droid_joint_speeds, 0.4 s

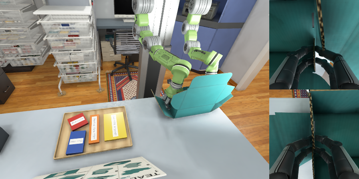R joints -12 2 67 27 39 -117 -42, 552 -96 909, 2 0 -100, -6 100 0, 0, tips 18 -6 146, 18 7 146, -18 3 145, -18 -9 146. L joints -9 -17 59 67 27 -100 -49, 567 137 928, 43 1 -90, -1 100 0, 0, tips 18 7 146, 18 -6 147, -18 -4 142, -18 8 144. Torso joints 765. Base. Camera 1050 -426 1500, -74 16 -65, 17 98 5

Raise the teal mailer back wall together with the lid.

[0.00, 0.01, -0.03, 0.00, -0.02, 0.03, -0.01, 1.00, 0.000, 0.000, 0.000, 0.000, 0.000, 0.000, 0.000, 0.000, 0.000, 0.000, 0.000, 0.000, 0.00, 0.00, 0.00, 0.00, 0.00, 0.00, 0.00, 1.00, 0.000, 0.000, 0.000, 0.000, 0.000, 0.000, 0.000, 0.000, 0.000, 0.000, 0.000, 0.000, -0.001, 0.000, 0.000, 0.000]
